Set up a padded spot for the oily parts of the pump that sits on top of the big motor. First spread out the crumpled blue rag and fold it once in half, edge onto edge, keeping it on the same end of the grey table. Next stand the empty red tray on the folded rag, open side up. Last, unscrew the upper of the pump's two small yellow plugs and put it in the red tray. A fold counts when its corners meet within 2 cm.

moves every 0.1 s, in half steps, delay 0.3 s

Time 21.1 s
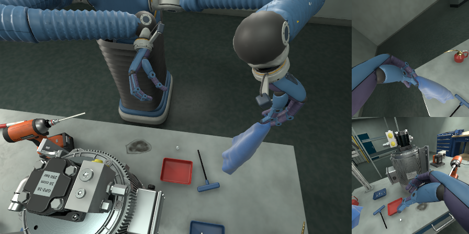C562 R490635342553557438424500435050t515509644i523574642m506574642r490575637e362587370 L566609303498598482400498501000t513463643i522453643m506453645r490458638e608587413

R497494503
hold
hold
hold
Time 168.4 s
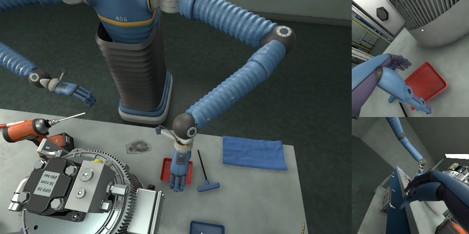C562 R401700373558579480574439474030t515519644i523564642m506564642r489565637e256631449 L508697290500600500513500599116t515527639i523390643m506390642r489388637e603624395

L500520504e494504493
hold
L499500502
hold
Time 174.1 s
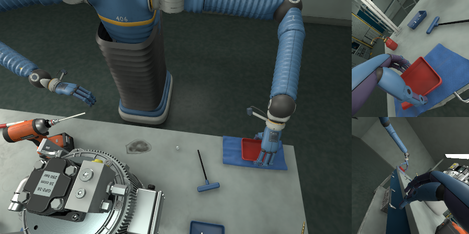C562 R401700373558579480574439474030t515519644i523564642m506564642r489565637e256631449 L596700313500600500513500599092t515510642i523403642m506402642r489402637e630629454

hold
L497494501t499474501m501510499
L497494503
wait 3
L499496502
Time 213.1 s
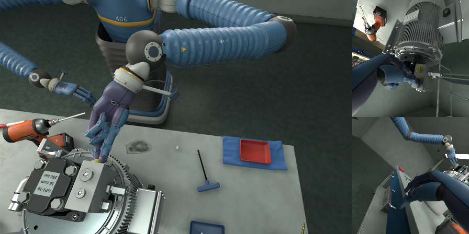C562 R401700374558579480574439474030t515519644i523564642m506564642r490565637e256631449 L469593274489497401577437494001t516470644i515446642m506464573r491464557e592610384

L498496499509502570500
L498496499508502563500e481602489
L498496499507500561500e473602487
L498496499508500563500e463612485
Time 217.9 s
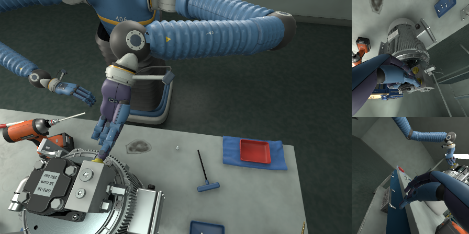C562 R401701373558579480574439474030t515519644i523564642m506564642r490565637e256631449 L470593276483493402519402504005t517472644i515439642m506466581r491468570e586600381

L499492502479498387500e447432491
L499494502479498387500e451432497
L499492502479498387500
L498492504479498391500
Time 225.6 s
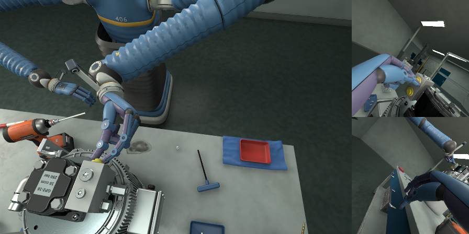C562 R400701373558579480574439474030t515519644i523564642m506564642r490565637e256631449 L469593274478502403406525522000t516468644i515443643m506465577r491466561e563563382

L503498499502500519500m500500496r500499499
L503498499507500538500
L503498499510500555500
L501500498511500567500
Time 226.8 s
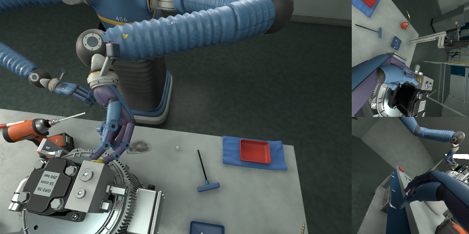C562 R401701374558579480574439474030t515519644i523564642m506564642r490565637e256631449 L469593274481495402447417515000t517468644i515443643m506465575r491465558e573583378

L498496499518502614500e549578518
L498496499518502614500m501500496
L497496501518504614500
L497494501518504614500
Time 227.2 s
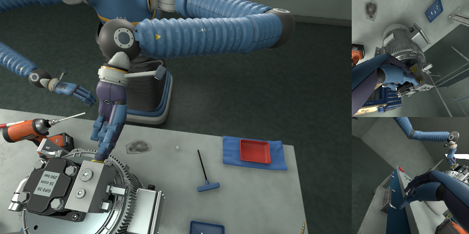C562 R401700374558579480574439474030t515519644i523564642m506564642r490565637e256631449 L469592274486494401526403502000t517468644i515443642m506465574r491465558e583598379

L498494499515502606500e525588514
L498494499514502594500
L498494499510502584500
L498496499509502572500e496592498
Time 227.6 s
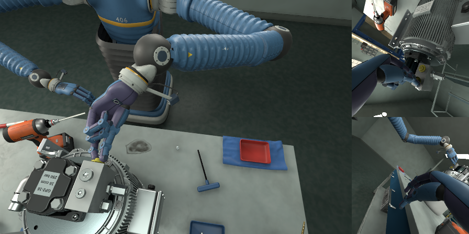C562 R401700373558579480574439474030t515519644i523564642m506564642r489565637e256631449 L470592274490498401588454492000t517468644i515443642m507465573r491465558e592616384

L496494500507502561500
L496494500506500558500
L498494499508500563500e461618484
L498494499509500570500e449628486
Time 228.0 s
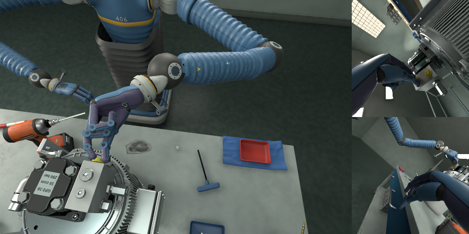C562 R401700373558579480574439474030t515519644i523564642m506564642r490565637e256631449 L470592274490502401599510490000t517468644i515443642m507465573r491465558e594633385

L498494499511500578500e429644483
L498494499513500587500e399666480
L498494499515498597500e370674482
L500496500515498606500e348664485
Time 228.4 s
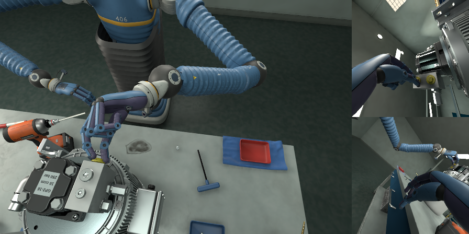C562 R401700373558579480574439474030t515519644i523564642m506564642r490565637e256631449 L470592274488505401584554492000t517469644i515444642m507465573r491465558e588656383

L501496498515496610500e343638487
L501498498515496610500e357598485
L503498499516496604500e389554482
L503498499514498599500e399534480
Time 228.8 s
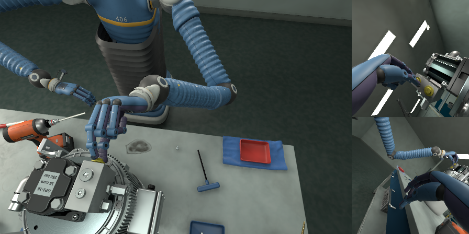C562 R401700373558579480574439474030t515519644i523564642m506564642r490565637e256631449 L470592275484507402528596503000t517469644i515444642m507465573r491465558e565687380

L503496499515498593500e371542483
L503498499513498581500
L503498499510498551500e392530495
L503498499503496521500
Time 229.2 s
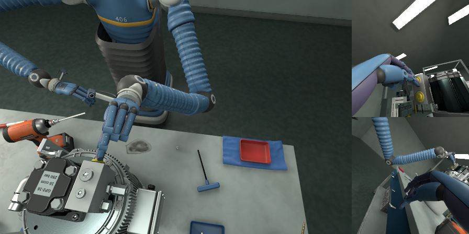C562 R400700374558579480574439474030t515519644i523564642m506564642r490565637e256631449 L470593275479505402456589514000t516468644i515443642m507465573r491465558e542701377

Lm500500496
L505496498
hold
L504496500t500491499i501508497m500500499
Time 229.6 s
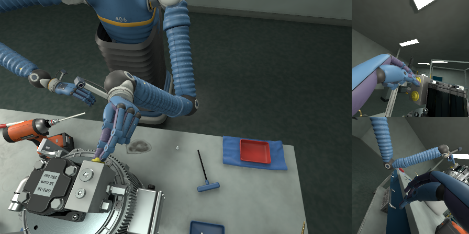C562 R400701373558579480574439474030t515519644i523564642m506564642r490565637e256631449 L470593275479504402431570518000t516468644i515443642m507465573r491465558e522707375

L504496502500500500500t500499500i500499500m500500501
L504496506t500501500
L506496511i500499500
L505494513496500480500t500501500i500499500e547492504
L503494508489500442500t499502500i500498500e618466506
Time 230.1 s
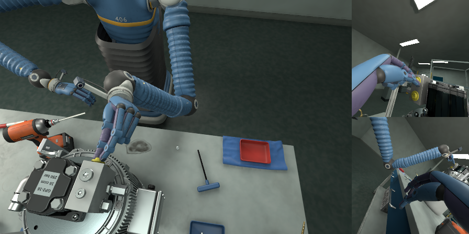C562 R400701373558579480574439474030t515519644i523564642m506564642r489565637e256631449 L470593275479504402431570518000t516468644i515443642m506465572r491465558e521707375

L504494502485500412500t499508501i500496500m500500502r500502505e640460516
L504496502484502396500t498508500i500497500m501501504r500504508e614472524
L498496504481502388500t498506500i500499500m501501504r500504508e602466523
L498496504480502385500i500502500r500501507e622436517
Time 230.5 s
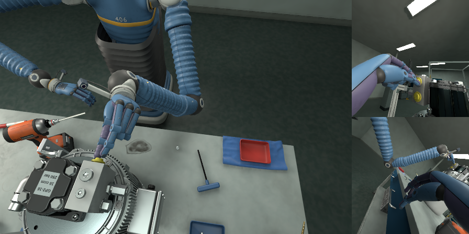C562 R401701373558579480574438474030t515519644i523564642m506564642r489565637e256631449 L470592276481505402445582515001t517469644i515441642m506465573r491465558e533704376

L498492504480504390500m500500503e642394512
L502492505482504395500r500500503e645362514
L502494505482504399500m500499503e634340515
L503496503484502409500t499501499m500499503r500500501e613336517
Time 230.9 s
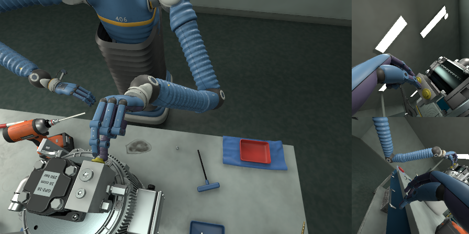C562 R400701373558579480574438474030t515519644i523564642m506564642r489565637e256631449 L470593276486507401521598504007t517475644i515439642m507467576r491469567e557695380

L504498502488502415500m500499503e587342516
L502496501489502418500t499502499m500499503e562356513
L504496502488502420500m500499504e536382508
L501496503490502421500e514416498
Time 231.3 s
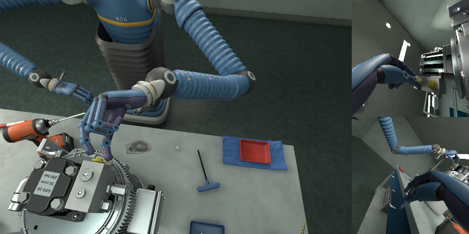C562 R401701374558579480574439474030t515519644i523564642m506564642r490565637e256631449 L469592276490502401580559493007t517475644i515440642m506467578r491469570e583665382

L498498504490502416500e501418489
L497498503487502408500
L498496504484502400500
L500494504485500394500
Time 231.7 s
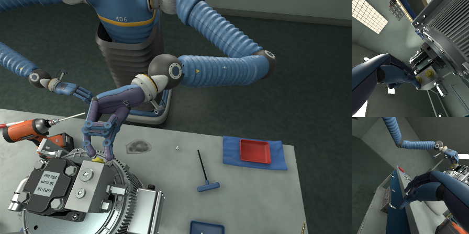C562 R401700373558579480574439474030t515519644i523564642m506564642r489565637e256631449 L470592276491499400600504491006t517474644i515440642m506466580r491468570e592641384

L500498504485498390500
L499498502484498387500
L500498500483498389500t499504498m499499502e455422473
L501496503483498393500
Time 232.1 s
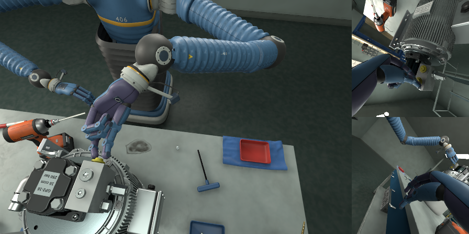C562 R401700373558579480574439474030t515519644i523564642m506564642r490565637e256631449 L470592276488495401577436494006t517474644i515440642m506466581r491468570e590622382

L501496503486498410500
L499496497493498448500m500500501
L499496493497498483500t498506499
L501498494
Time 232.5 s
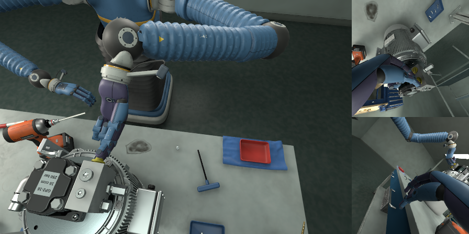C562 R401700373558579480574439474030t515519644i523564642m506564642r490565637e256631449 L469593276483493402507400506004t517472644i516440642m505465581r491468570e582606377

hold
hold
Lt498505499
hold
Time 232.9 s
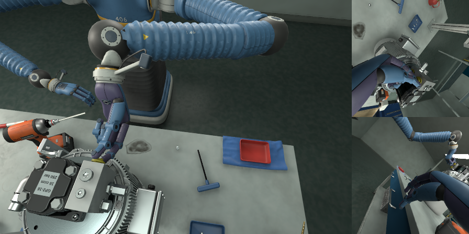C562 R400701373558579480574439474030t515519644i523564642m506564642r489565637e256631449 L469593275482494402484402509005t517472644i516440642m506466582r491468570e579602375

L502496501t499498499i500503500m501500500
Lt499495499i499505500
L502496501t499500499i499506500
Li500506499
Li500507499
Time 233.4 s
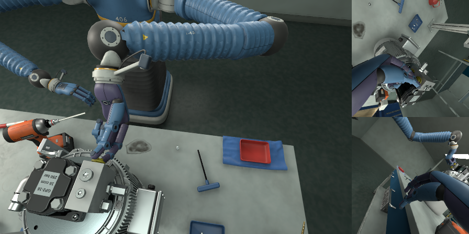C562 R400701373558579480574439474030t515519644i523564642m506564642r490565637e256631449 L469593275482494402484402509004t516472644i516441643m506466582r491468570e579602375

Lt499499500i501503499
Lt499492500i501508497m500500498r500500499
Lt499485499i502514494m500500496r500500496
Lt499482499i502518493
Lm500500496r500500496
Lt500483499m500500496r500499496
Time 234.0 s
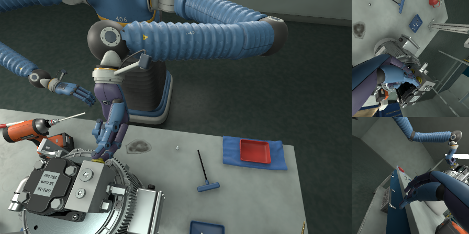C562 R401701373558579480574439474030t515519644i523564642m506564642r489565637e256631449 L469593275482494402484402509000t516470644i515445643m506465581r491468570e579602375

hold
Lm500500496r500499497
Lr500499497
hold
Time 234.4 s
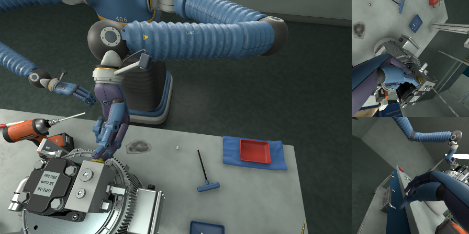C562 R401700373558579480574439474030t515519644i523564642m506564642r489565637e256631449 L469593275483494402484402509000t515469644i515445643m506465579r491468565e579602375

Lm501500496r500499497
hold
Lr500499498
L500496500502500514500
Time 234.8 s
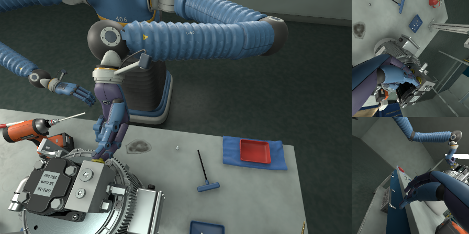C562 R401701373558579480574439474030t515519644i523564642m506564642r490565637e256631449 L469593275483494402484402509000t515469644i515445643m506465578r491467561e579602375

L501496498505500533500m500500496r500498499e510520502
L501496498508500550500
L501494498508500563500
L501496498512502578500
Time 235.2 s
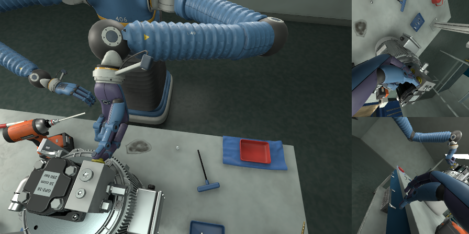C562 R401701373558579480574439474030t515519644i523564642m506564642r490565637e256631449 L469593275483494402491401507000t516469644i515445643m507465578r491465558e579602375

L501494498514502594500e531570514
L501494498517500607500
L501494498517500611500e534584522
L503494499517502611500
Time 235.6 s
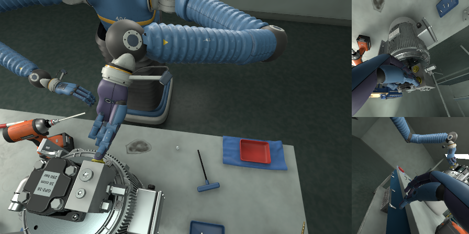C562 R401700373558579480574439474030t515519644i523564642m506564642r490565637e256631449 L469592275486495401539408499000t516470644i515445643m506465577r491464558e583611377

L503494499516502609500
L503496499514502599500
L501496498511502586500
L501496498510500579500e478610499
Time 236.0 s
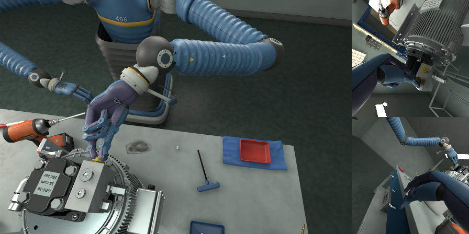C562 R401700373558579480574439474030t515519644i523564642m506564642r489565637e256631449 L469592275490499401593464491000t516470644i515445643m506465577r491464558e590627381

L501496498512500578500e469608497
L501496498512500580500e451620491
L500498500511500582500e428642489
L500498500512498589500e395664485
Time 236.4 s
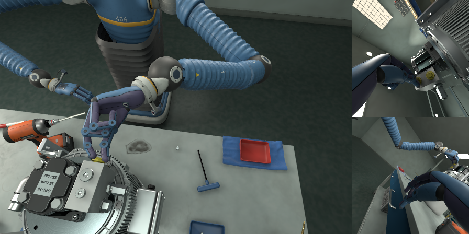C562 R401700373558579480574439474030t515519644i523564642m506564642r490565637e256631449 L470592275489503401596527490000t515470644i515446643m506465577r491464558e589648383

L500498500515498597500e361674487
L500500500516498604500i502515493m501500496e335668490
L501500498517498607500e327642493
L501500498518498609500e335608495
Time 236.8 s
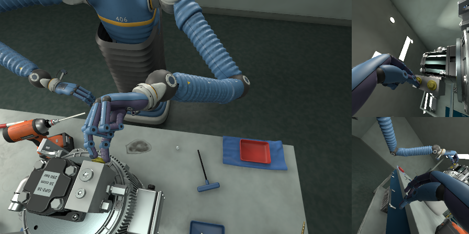C562 R401700373558579480574439474030t515519644i523564642m506564642r490565637e256631449 L470592275487506401562578496000t515471644i515446643m506465577r491464558e576675381

L501502498518498614500e359566490
L501500498517496611500e384534484
L500500500517496602500e364532486
L500500500512498578500
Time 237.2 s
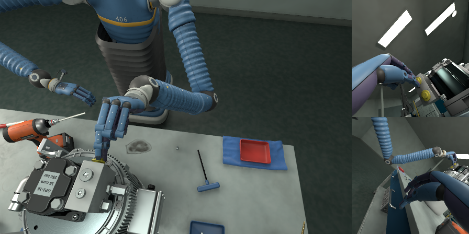C562 R401700373558579480574439474030t515519644i523564642m506564642r490565637e256631449 L470592275481507402490599509000t515470644i514445643m506465577r491464558e546702379

L498498499508498541500
hold
L503496499
L503496499499500502500
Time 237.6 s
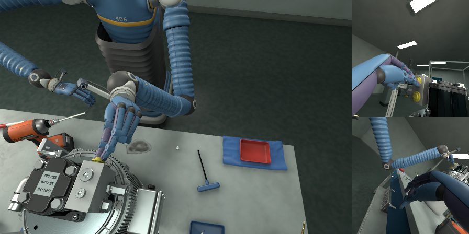C562 R400701373558579480574438474030t515519644i523564642m506564642r490565637e256631449 L470593275479504402433572518000t515469644i514445643m506465577r491464558e520709377

L500496500
hold
Lt501486499i503514494m500500497
L499496502t500495500i501505498m500500499
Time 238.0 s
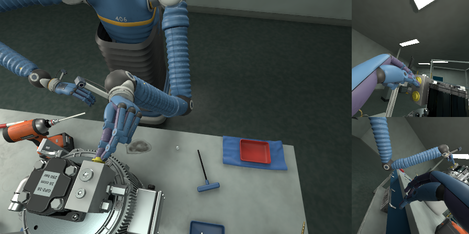C562 R400700374558579480574439473030t515519644i523564642m506564642r490565637e256631449 L470593275479504402431570518000t515469644i514445643m506465576r491464558e515710377

L500496504t500501500i499500500m500500499
Li499499500m500500499
Lt500501500m500500499
L504496511t499501500i500499499e508502502
